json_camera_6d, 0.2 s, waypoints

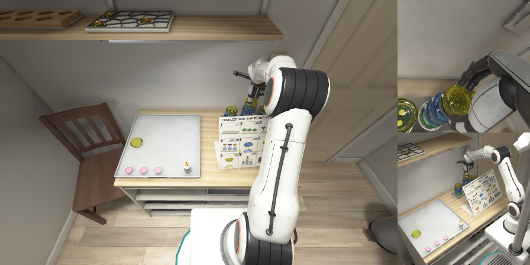R 327 -200 970, 1 63 77, 58 -64 51, 64, tips 22 23 176, 34 110 178, 9 108 178, -15 61 80, -31 60 72. Base. Head 0 50. Camera 828, 0 -64 -77
{"arm": {"position": [0.327, -0.200, 0.970], "rotation": [-0.817, -0.442, 0.371, 0.577, -0.636, 0.513], "gripper": 0.064, "thumb": [0.022, 0.023, 0.176], "index": [0.034, 0.110, 0.178], "middle": [0.009, 0.108, 0.178], "ring": [-0.015, 0.061, 0.080], "little": [-0.031, 0.060, 0.072]}, "base": [0.000, 0.000, 0.000], "head": [-0.001, 0.881]}

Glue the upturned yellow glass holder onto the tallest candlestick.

{"arm": {"position": [0.327, -0.197, 0.973], "rotation": [-0.817, -0.442, 0.371, 0.577, -0.636, 0.513], "gripper": 0.050, "thumb": [0.022, 0.035, 0.175], "index": [0.033, 0.103, 0.178], "middle": [0.009, 0.103, 0.177], "ring": [-0.015, 0.062, 0.079], "little": [-0.030, 0.059, 0.072]}, "base": [0.000, 0.000, 0.001], "head": [-0.006, 0.881]}
